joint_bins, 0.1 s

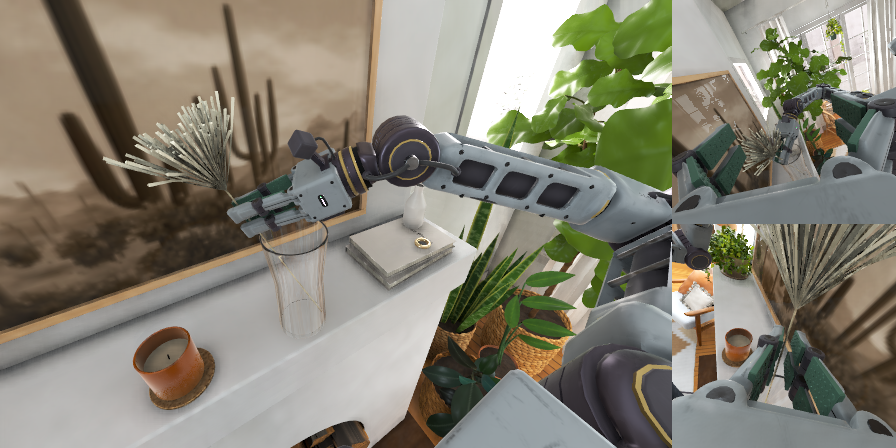R joints 98 86 -75 141 -71 39 -6, 453 -122 265, 49 77 -42, 86 -50 9, 13. L joints 64 39 -9 124 -58 68 -11, 356 77 492, -4 -100 -7, -99 4 -12, 112. Torso joints 480. Camera 111 -49 471, 69 -45 -56, -54 -84 1

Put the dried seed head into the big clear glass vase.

128 128 128 128 128 128 129 76 128 128 128 128 128 128 128 255 128
